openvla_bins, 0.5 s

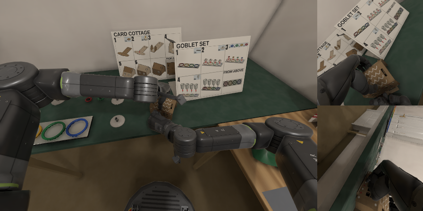R 4 58 545, 13 -34 93, -99 -5 12, 0, tips 21 44 80, 17 47 124, 6 43 74, -10 40 66, -22 39 59. L 25 -20 524, 6 53 85, -36 80 -48, 59, tips 14 -11 124, 21 -86 125, 4 -85 125, -13 -83 122, -27 -82 110. Base. Head 3 40. Camera 474, -1 -64 -76

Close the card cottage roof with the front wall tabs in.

128 128 129 128 128 128 0 128 128 128 128 128 128 128 128 128 128 128 128 128 128 128 127 131 130 132 129 125 117 129 125 127 128 129 128 128 128 128 128 128 128 128 128 128 128 128 128 128 128
